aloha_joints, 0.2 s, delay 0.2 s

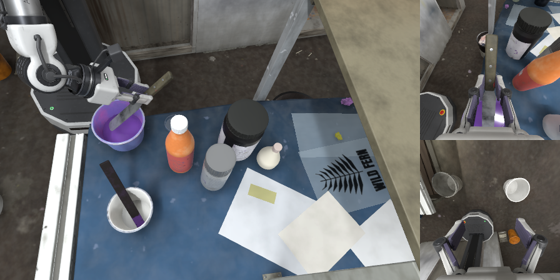R joints 133 0 58 0 -74 0, 680 -248 279, 0 0 -100, 0 -100 0, 96. L joints 132 -1 93 -51 -68 139, 553 402 181, -20 73 -65, 96 26 0, 21. Torso joints 530. Camera 926 480 718, -40 13 -91, 10 99 9
[2.301, -0.014, 1.615, -0.895, -1.179, 2.420, 0.22, 2.319, 0.000, 1.020, -0.001, -1.296, 0.002, 1.00, 0.530]

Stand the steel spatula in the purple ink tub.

[2.190, -0.065, 1.585, -0.870, -1.125, 2.492, 0.00, 2.321, 0.000, 1.022, -0.001, -1.295, 0.001, 1.00, 0.530]
